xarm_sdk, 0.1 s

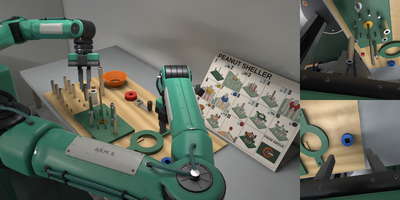R 483 -382 150, 0 0 -100, -17 -98 0, 70. L 458 14 189, -32 -30 -90, 70 -72 0, 15. Camera -71 -777 723, 63 55 -54, 66 -75 1
right.set_servo_cartesian([483.3, -381.9, 149.6, -179.9, 0.2, -10.1])
right.set_gripper_position(541)
left.set_servo_cartesian([457.6, 14.0, 189.0, -179.8, 26.1, 44.3])
left.set_gripper_position(115)

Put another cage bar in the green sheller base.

right.set_servo_cartesian([483.3, -381.5, 149.8, -179.9, 0.2, -10.1])
left.set_servo_cartesian([457.0, 2.6, 163.9, -180.0, 26.1, 44.3])
left.set_gripper_position(86)
